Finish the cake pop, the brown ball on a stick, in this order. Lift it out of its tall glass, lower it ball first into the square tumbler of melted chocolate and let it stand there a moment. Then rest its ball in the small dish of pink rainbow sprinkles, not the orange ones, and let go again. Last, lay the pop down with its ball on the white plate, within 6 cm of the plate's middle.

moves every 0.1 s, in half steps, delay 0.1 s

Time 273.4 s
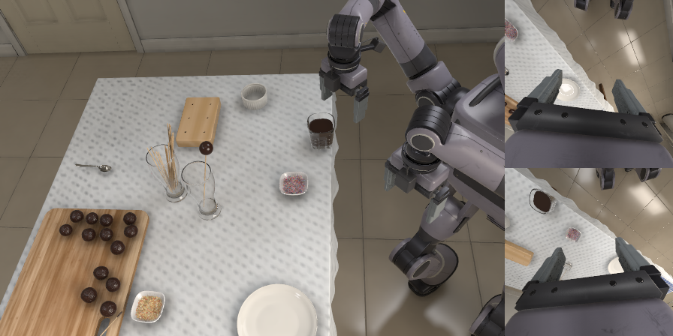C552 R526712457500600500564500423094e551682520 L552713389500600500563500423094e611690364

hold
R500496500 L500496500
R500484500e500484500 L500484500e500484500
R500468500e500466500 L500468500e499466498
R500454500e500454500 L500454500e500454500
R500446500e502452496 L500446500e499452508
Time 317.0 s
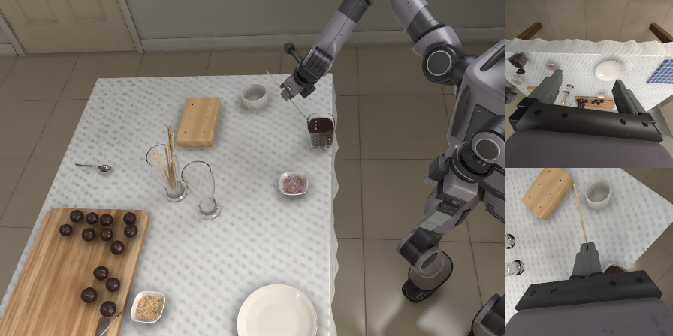C552 R489759513465588532574506567002e555685544 L558709385467594509472500404093e628673332

R469564437470526476500
R475570438472526476500
R477572441474524478500
R481574446476520481500
R486570455482516484500
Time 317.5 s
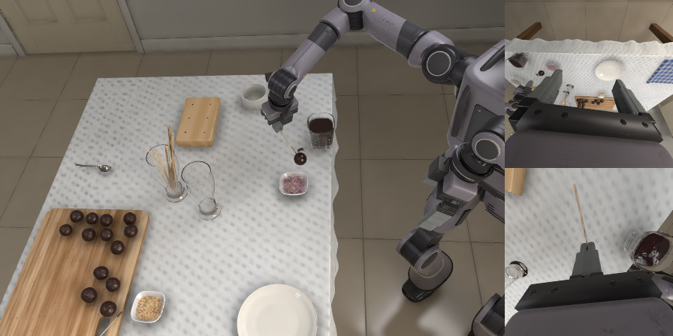C552 R482775499488598515587503549002e542702538 L558709385467594509472500404093e628673332

R492562468488512489500
R495550481492508494500
R498534491
R499520496
R500508500
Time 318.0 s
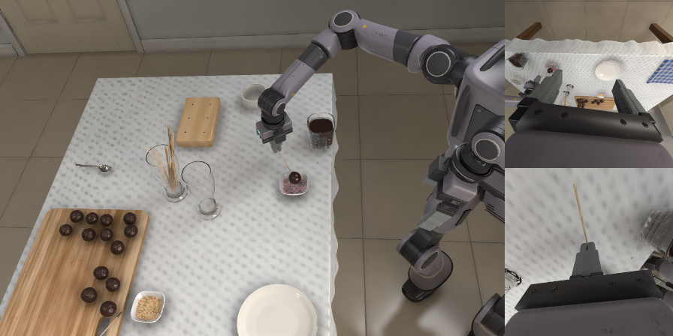C552 R481788492497600508591500542002e535714532 L558709385467594509472500404093e628673332

hold
hold
hold
R499500498
hold
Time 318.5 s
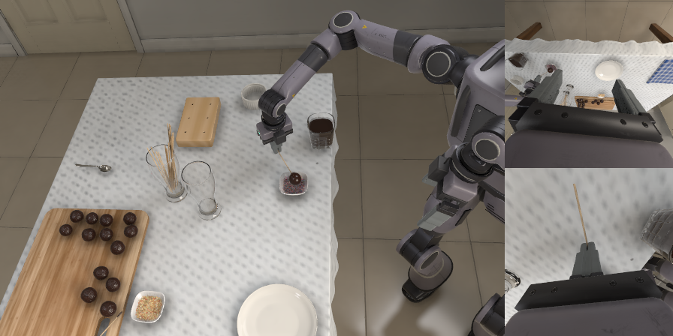C552 R480789493497600508591500542002e536714533 L558709385467594509472500404093e628673332

hold
hold
hold
R500502500
R500506500
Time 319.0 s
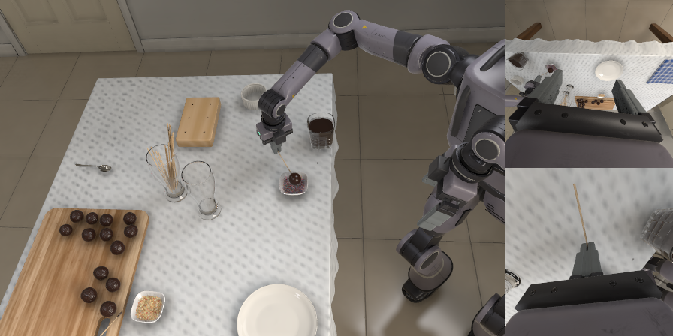C552 R480789492497600508591500542002e535714532 L558709385467594509472500404093e628673332

R500510500
R500512500
R501510502
R501510502
R500510500
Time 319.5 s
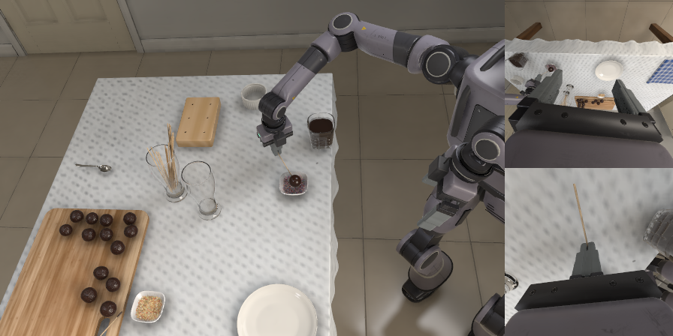C552 R480791493497600508591500542002e535715532 L558709385467594509472500404093e628673332

R500510500
R500510500
R500510500
R502510499
R500512500
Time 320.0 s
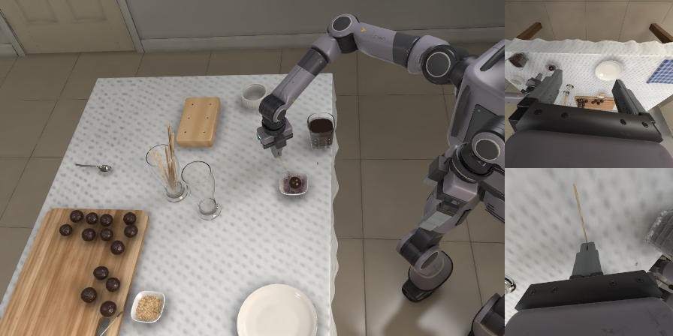C552 R480794492497600508591500542002e535716532 L558709385467594509472500404093e628673332

R500498500
hold
hold
hold
hold
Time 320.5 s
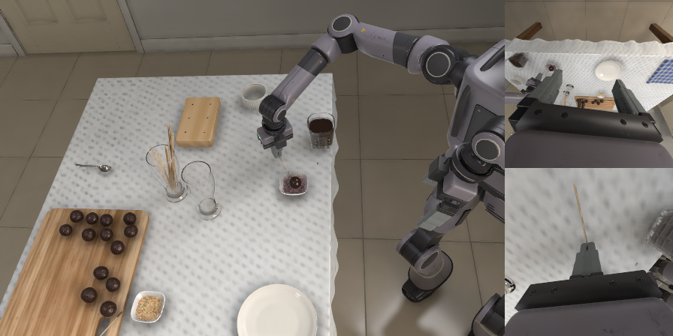C552 R480794492497600508591500542002e535716532 L558709385467594509472500404093e628673332

hold
hold
R500500500500500500523
hold
hold
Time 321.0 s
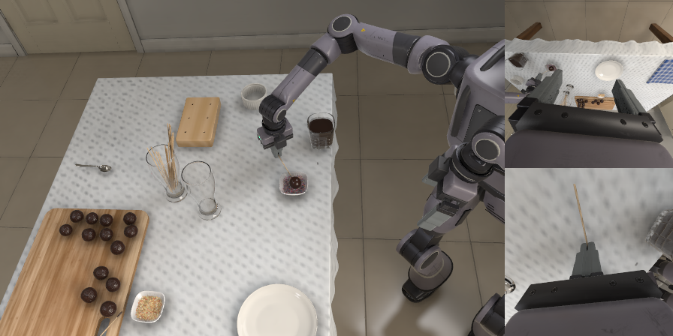C552 R480794492497600508591500542002e535716532 L558709385467594509472500404093e628673332

hold
hold
hold
hold
hold
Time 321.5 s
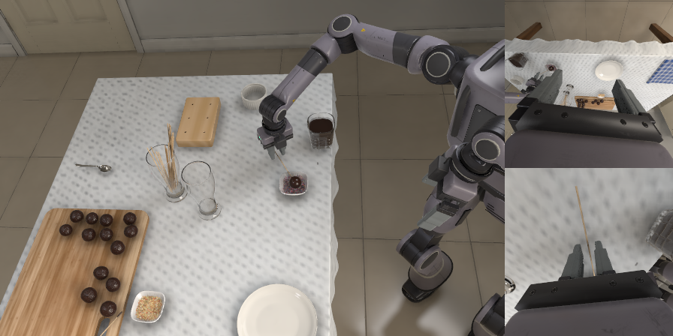C552 R480794492497600508591500542025e535716532 L558709385467594509472500404093e628673332

R500498500
R500496500500500500504
R500492500500500500508
R500488500
R500484500500500500515
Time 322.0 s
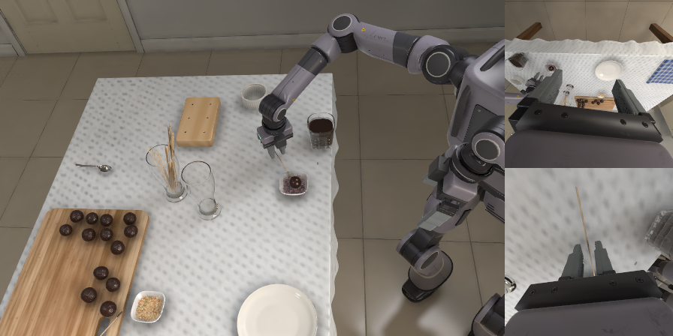C552 R480792492497600508591500542026e535715532 L558709385467594509472500404093e628673332

R500482500
R500484500
R500488500
R500494500
hold
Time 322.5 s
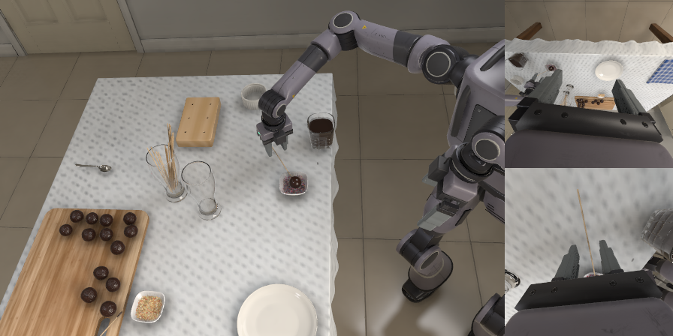C552 R480789492497600508591500542040e536714533 L558709385467594509472500404093e628673332

hold
hold
R500500500
hold
hold
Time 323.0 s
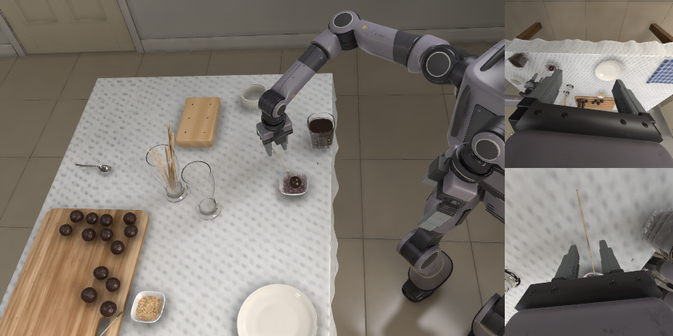C552 R480789492497600508591500542040e536714533 L558709385467594509472500404093e628673332

hold
R500502500496500498500
R500504500492500496497
R500508500484500493507
R502512499475498489504
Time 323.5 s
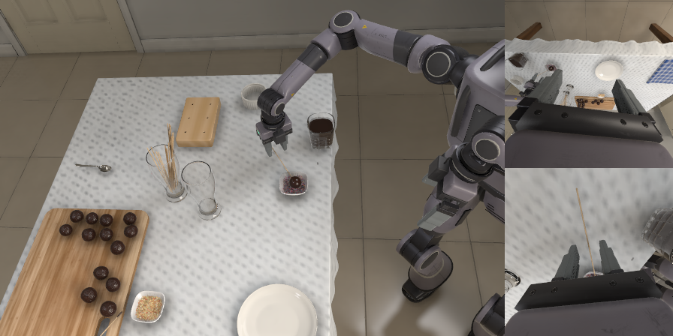C552 R480789492498600504591500542040e536714533 L558709385467594509472500404093e628673332

R503514497470498486500
R502514496469498484490
R502514496470500486494
R502514496471500487500
R502514496480500491500
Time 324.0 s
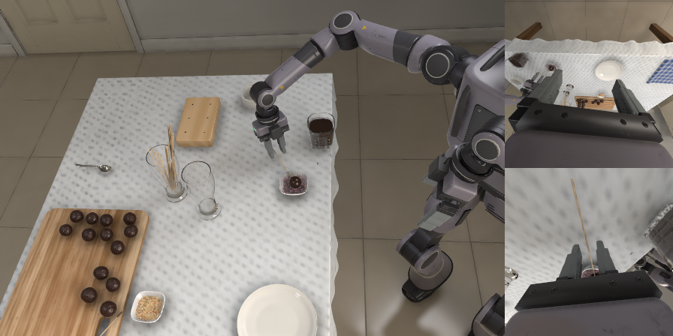C552 R481793491512596475590500543030e536715533 L558709385467594509472500404093e628673332

R502516496486500493500
R503512497
R503510497
hold
hold
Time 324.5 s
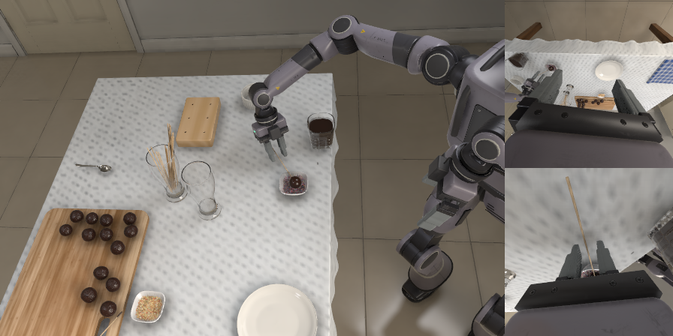C552 R481796491515594469590500543031e535717532 L558709385467594509472500404093e628673332

hold
R500500500500498500470
hold
hold
hold
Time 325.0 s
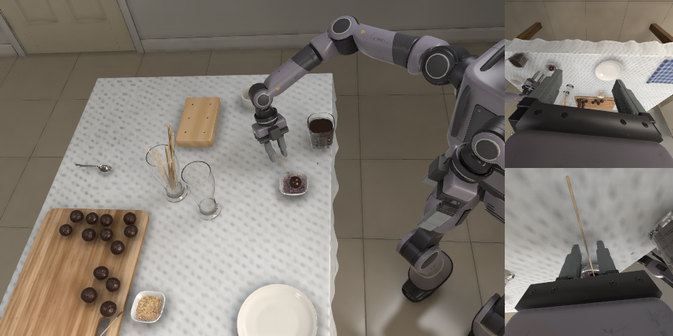C552 R481796491515594470590500544013e535717532 L558709385467594509472500404093e628673332

hold
hold
hold
hold
hold
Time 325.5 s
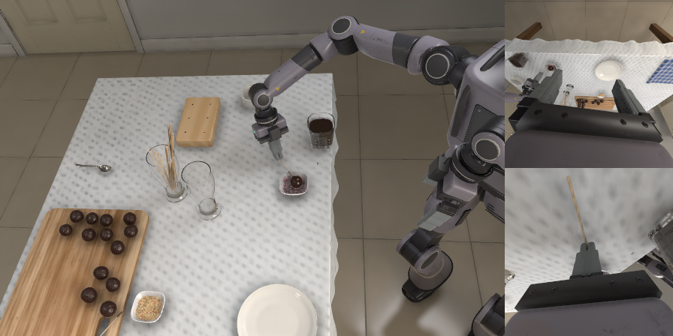C552 R481796491515594470590500544002e535717532 L558709385467594509472500404093e628673332

hold
hold
hold
hold
hold
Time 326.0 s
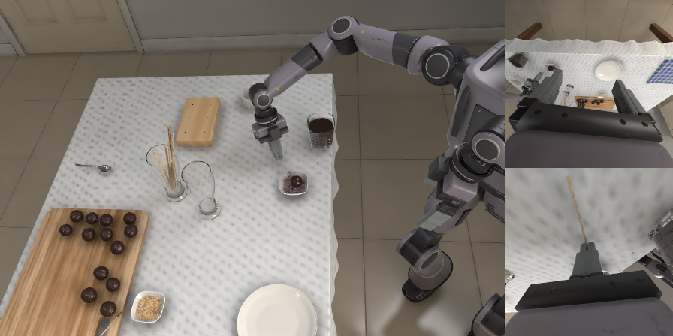C552 R481796491515594470590500544002e535717532 L558709385467594509472500404093e628673332

hold
hold
hold
hold
hold
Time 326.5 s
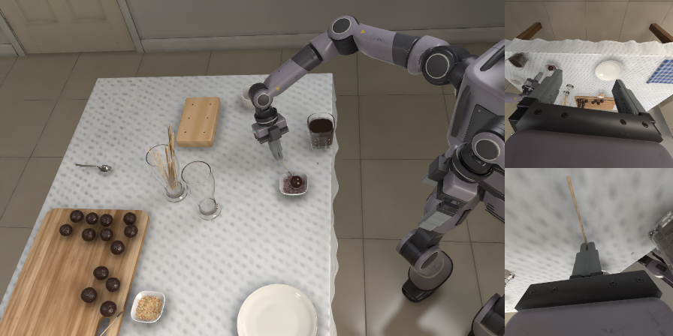C552 R481796491515594470590500544002e535717532 L558709385467594509472500404093e628673332

hold
hold
hold
hold
hold
